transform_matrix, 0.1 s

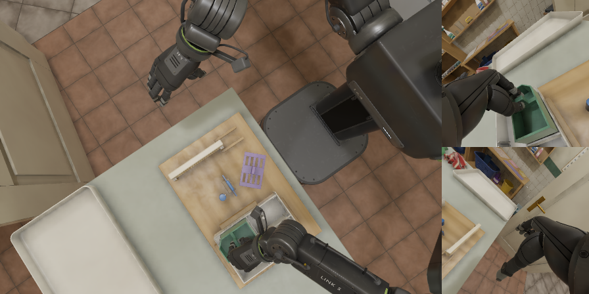R 479 -280 356, 0 0 -100, 100 0 0, 81, tips 13 -10 103, 18 89 104, 3 90 105, -11 90 102, -24 88 86. L 584 79 127, 5 -10 -99, -99 -11 -4, 5, tips 13 -27 104, 21 -43 106, 5 -46 105, -9 -36 47, -18 -35 43. Base. Camera 517 -92 963, -6 -7 -100, -82 57 0
right matrix: 0.000 1.000 -0.002 0.479 1.000 0.000 0.002 -0.280 0.002 -0.002 -1.000 0.356; gripper: 0.081; thumb: 0.013 -0.010 0.103; index: 0.018 0.089 0.104; middle: 0.003 0.090 0.105; ring: -0.011 0.090 0.102; little: -0.024 0.088 0.086
left matrix: 0.110 -0.993 0.047 0.584 -0.988 -0.114 -0.104 0.079 0.109 -0.035 -0.993 0.127; gripper: 0.005; thumb: 0.013 -0.027 0.104; index: 0.021 -0.043 0.106; middle: 0.005 -0.046 0.105; ring: -0.009 -0.036 0.047; little: -0.018 -0.035 0.043
base: 0.000 0.000 0.000

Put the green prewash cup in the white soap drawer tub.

right matrix: 0.000 1.000 -0.001 0.479 1.000 0.000 0.001 -0.280 0.001 -0.001 -1.000 0.356
left matrix: 0.098 -0.992 0.074 0.585 -0.990 -0.105 -0.093 0.077 0.100 -0.064 -0.993 0.127; gripper: 0.000; thumb: 0.016 -0.041 0.100; index: 0.019 -0.037 0.103; middle: 0.005 -0.041 0.102; little: -0.018 -0.035 0.042
